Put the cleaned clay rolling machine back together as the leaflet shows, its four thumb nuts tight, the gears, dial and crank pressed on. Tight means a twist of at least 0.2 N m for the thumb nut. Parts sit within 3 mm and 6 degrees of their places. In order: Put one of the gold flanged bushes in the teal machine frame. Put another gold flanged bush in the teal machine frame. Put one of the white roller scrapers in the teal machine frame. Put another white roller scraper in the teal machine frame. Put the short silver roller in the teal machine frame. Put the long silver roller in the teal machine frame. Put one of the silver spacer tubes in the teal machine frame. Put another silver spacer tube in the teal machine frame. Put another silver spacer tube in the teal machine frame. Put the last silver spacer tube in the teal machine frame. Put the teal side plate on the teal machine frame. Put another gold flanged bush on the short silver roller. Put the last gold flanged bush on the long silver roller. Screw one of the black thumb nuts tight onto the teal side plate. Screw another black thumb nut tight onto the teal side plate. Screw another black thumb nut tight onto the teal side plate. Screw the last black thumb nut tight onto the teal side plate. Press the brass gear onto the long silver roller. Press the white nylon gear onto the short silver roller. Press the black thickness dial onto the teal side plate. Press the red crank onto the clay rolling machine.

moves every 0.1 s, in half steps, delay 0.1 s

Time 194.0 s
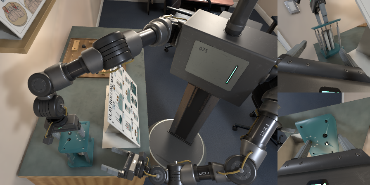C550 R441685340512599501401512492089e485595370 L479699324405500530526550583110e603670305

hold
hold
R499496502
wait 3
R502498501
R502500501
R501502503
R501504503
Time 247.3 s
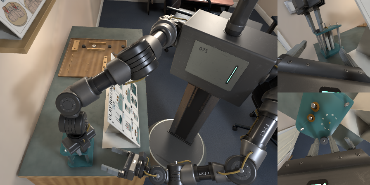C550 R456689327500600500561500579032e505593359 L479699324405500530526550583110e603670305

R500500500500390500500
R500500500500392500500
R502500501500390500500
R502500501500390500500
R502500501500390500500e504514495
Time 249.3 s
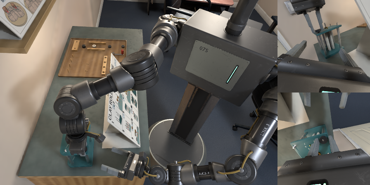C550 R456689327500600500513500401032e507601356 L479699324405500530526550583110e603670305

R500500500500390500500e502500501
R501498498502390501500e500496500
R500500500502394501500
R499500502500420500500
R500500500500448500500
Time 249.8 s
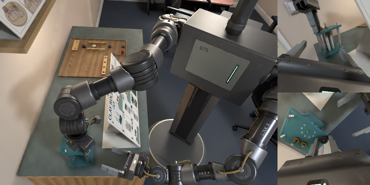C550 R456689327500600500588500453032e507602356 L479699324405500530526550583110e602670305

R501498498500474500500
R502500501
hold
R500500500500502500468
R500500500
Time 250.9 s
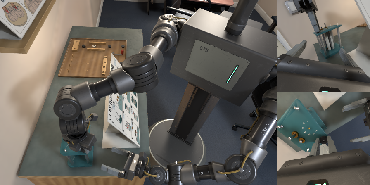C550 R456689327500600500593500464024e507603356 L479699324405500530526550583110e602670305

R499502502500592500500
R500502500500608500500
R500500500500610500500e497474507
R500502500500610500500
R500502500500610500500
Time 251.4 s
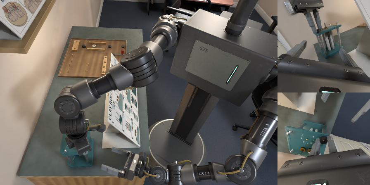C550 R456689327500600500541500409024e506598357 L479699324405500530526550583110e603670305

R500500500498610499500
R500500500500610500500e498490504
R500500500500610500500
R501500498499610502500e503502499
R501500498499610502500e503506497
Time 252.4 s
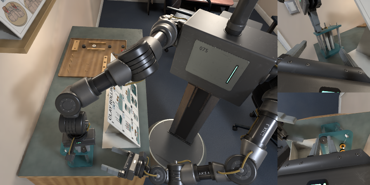C550 R456689328500600500400500496024e505595359 L479699324405500531526550583110e603670305

R499500497499610502500e503504497
R499500497499608502500e504506495
R498500499499608502500e503502499
R496500498499612502500e500500500
R496500498499610502500e501502498
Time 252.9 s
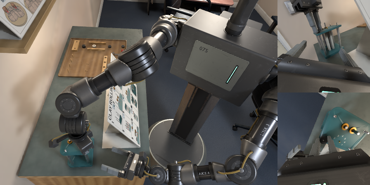C550 R456689328500600500442500581024e505595359 L479699324405500531526550583110e603670305

R496500498500610500500
R498500499500610500500e500498500
R498500499500610500500e503504497
R497500501500610500500e503504497
R497500501500610500500
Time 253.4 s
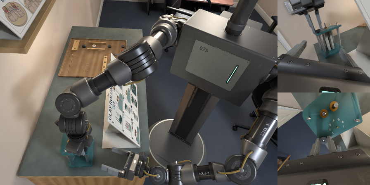C550 R456689327500600500535500594024e505594358 L479699324405500530526550583110e603670305

R497500501500612500500
R499500502500606500500
R499500502500580500500
R499500502500550500500
R499500502500526500500
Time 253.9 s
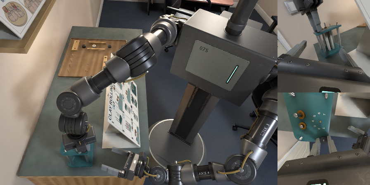C550 R456689327500600500595500531024e504591360 L479699324405500530526550583110e603670305

hold
hold
R499500502500498500515
R499500502500498500508
hold
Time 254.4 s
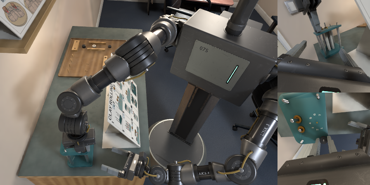C550 R456689327500600500598500519024e503590361 L479699324405500530526550583110e602670305

hold
R502500501500498500500
R503500499500486500500
R503498499500466500500
R500498500500434500500
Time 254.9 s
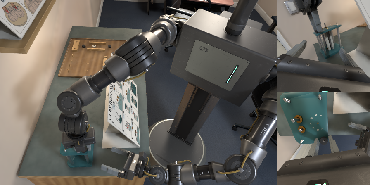C550 R456689327500600500597500526032e503590361 L479699324405500531526550583110e602670305

R497500501500408500500
R499502502500394500500
R500500500500390500500
R501500498500390500500
R500500500500390500500
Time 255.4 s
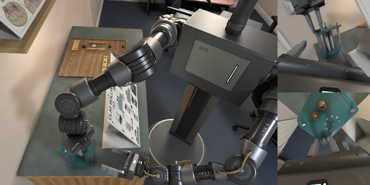C550 R456689327500600500544500590032e505595358 L479699324405500530526550583110e602670305

R502500501499392502500
R500498500499390502500
R502500501500388500500
R500500500500390500500e501514498
R500502500500390500500e500502500
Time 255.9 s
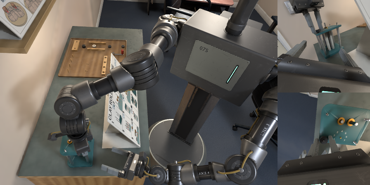C550 R456689327500600500450500587032e507601356 L479699324405500530526550583110e602670305

R500498500500390500500e499494502
R499498502502390501500
R501500503502390501500e500500500
R500500500500392500500
R500498500500390500500e499496502
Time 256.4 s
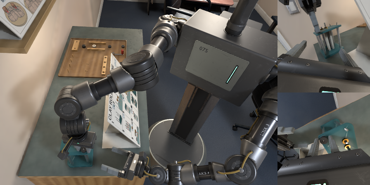C550 R456689327500600500400500507032e507602356 L479699324405500531526550583110e603670305

R500502500500388500500e500498500
R500498500500390500500e499496502
R500500500500390500500e498498499
R502502501500392500500e500500500
R500498500500390500500
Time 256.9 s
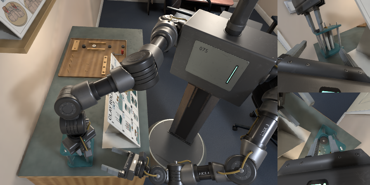C550 R456689327500600500439500421032e507602356 L479699324405500530526550583110e603670305

R502500501500390500500e500502500
R500498500500390500500e499496502
R500498500500392500500e497496501
R501502503502390501500e497500501
R500500500502390501500e500500500
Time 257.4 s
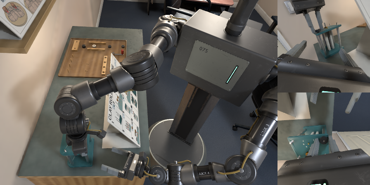C550 R456689327500600500531500405032e507602356 L479699324405500530526550583110e603670305

R500502500500390500500e500502500
R500498500500394500500
R499500502500418500500
R502500501500448500500
R500500500500474500500
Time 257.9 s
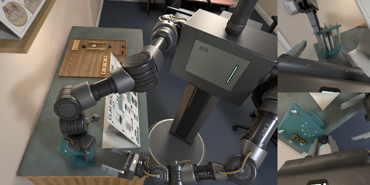C550 R455689327500600500592500461032e508603356 L479699324405500530526550583110e603670305

R502500501
hold
R500498500500502500468
hold
R500500500
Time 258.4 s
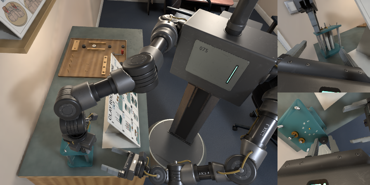C550 R456689327500600500595500468031e508604355 L479699324405500530526550583110e603670305

hold
R500500500500502500500
R500500500500514500500
R500500500500532500500
R500500500500564500500e498482504
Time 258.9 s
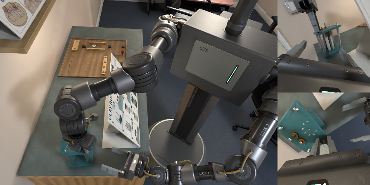C550 R456689327500600500592500462024e508604356 L479699324405500530526550583110e603670305

R500500500500592500500
R500500500500608500500
R498500499500610500500
R498500499500610500500e493474510
R500500500500610500500
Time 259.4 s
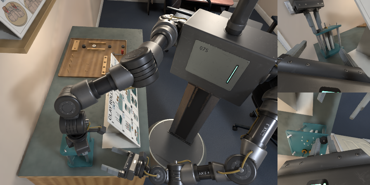C550 R456689327500600500532500405024e507599357 L479699324405500530526550583110e602670305

R500500500500610500500
R500500500500608500500e498486504
R500500500500608500500e500496500
R500500500500610500500e501502498
R500500500499612502500e502502501
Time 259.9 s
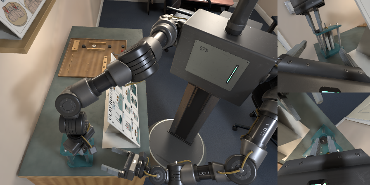C550 R456689327500600500440500420024e505595358 L479699324405500530526550583110e602670305

R500500500499610502500e502500501
R500500500500610500500e500500500
R500500500500610500500
R500500500500612500500e500498500
R499500502499610502500e503504497
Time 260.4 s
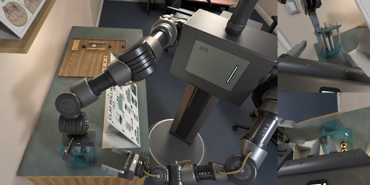C550 R456689327500600500400500506024e505594359 L479699324405500530526550583110e603670305

R500500500499610502500e505504498
R500500500500610500500e503502499
R500500500500610500500e501500498
R500500500500610500500e503498499
R500500500500610500500e501498503
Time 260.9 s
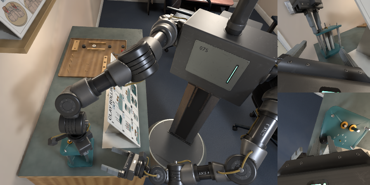C550 R456689327500600500450500587024e505595358 L479699324405500530526550583110e602670305

R500500500500610500500e502500501
R500500500500610500500e503500499
R500500500500610500500e501502498
R500500500500610500500e500500500
R500500500500612500500e500500500
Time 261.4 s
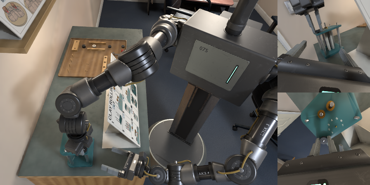C550 R456689327500600500544500590024e505595358 L479699324405500530526550583110e603670305

R500500500500610500500
R500500500500604500500
R500500500500580500500
R500500500500552500500
R500500500500526500500
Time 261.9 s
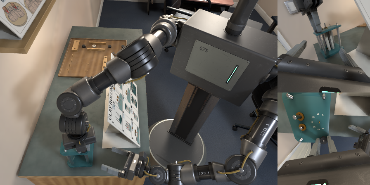C550 R456689327500600500596500527024e504592360 L479699324405500531526550583110e603670305

hold
hold
R500500500500500500514
R500500500500500500508
hold
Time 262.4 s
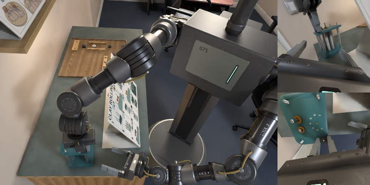C550 R456689327500600500598500519025e504591360 L479699324405500530526550583110e603670305

hold
hold
hold
R500498500500496500500
R500498500500484500500
R500500500500468500500
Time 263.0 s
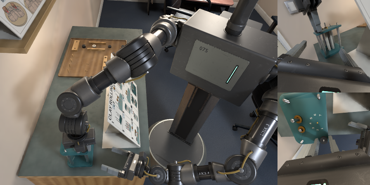C550 R456689327500600500598500521032e504592360 L479699324405500530526550583110e603670305

R500500500500436500500
R502500501500408500500
R500500500500394500500
R502500501500390500500
R500500500500390500500
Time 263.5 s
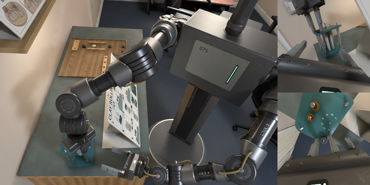C550 R456689327500600500561500579032e506595358 L479699324405500530526550583110e603670305

R500500500500390500500
R500500500500392500500
R500500500500390500500
R500500500500390500500e502512496
R500500500500390500500e500502500
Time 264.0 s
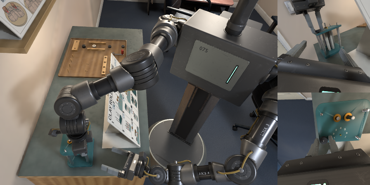C550 R456689327500600500468500595032e507601356 L479699324405500530526550583110e603670305

R500498500500390500500e500500500
R499500502500392500500e500500500
R500498500500390500500e503500499
R502500501500390500500e502500501
R500500500500390500500e502496501
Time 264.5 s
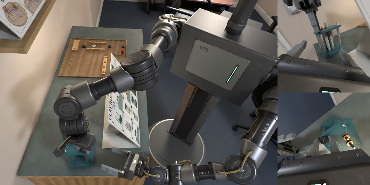C550 R456689327500600500403500526032e507602356 L479699324405500530526550583110e602670305

R500500500500390500500
R500500500500390500500e500500500
R502502501500390500500e502498501
R500498500500392500500e502498501
R499498502500390500500e502500501
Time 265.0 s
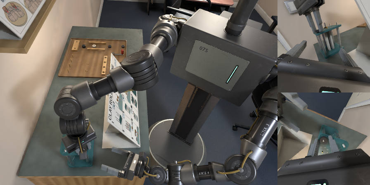C550 R456690327500600500424500435032e507602356 L479699324405500530526550583110e602670305

R500500500500388500500e500498500
R500498500500390500500e500498500
R500500500500390500500e500498500
R502500501500390500500e502502501
R500498500500390500500e502500501
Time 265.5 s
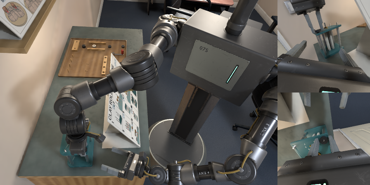C550 R456689327500600499513499401032e507602356 L479699324405500530526550583110e602670305

R500500500502390501500e500500500
R500500500502390501500
R500500500500394500500e501506498
R502500501500420500500e500498500
R500498500500450500500
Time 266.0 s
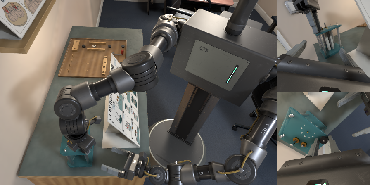C550 R456689327500600500588500453032e507603356 L479699324405500530526550583110e602670305

R502500501500476500500
hold
R500500500
R500500500500500500468
hold
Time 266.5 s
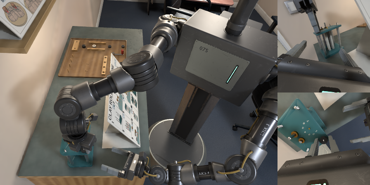C550 R456689327500600500595500468032e507603356 L479699324405500530526550583110e602670305

hold
hold
R500500500500502500500
R500500500500514500500
R500500500500532500500
R500500500500564500500
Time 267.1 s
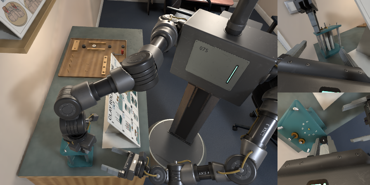C550 R456689327500600500592500462024e507603356 L479699324405500530526550583110e602670305

R500500500500594500500e495476507
R500500500500606500500
R500500500500608500500
R500500500500610500500
R500500500500610500500
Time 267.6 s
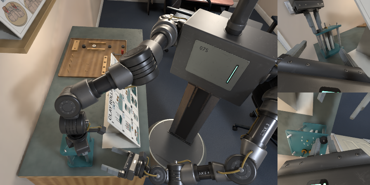C550 R456689327500600500533500406024e506598357 L479699324405500530526550583110e602670305

R500500500500612500500
R500500500500610500500e498494504
R500500500500610500500e503502499
R500500500499610502500
R500500500499610502500e502498501
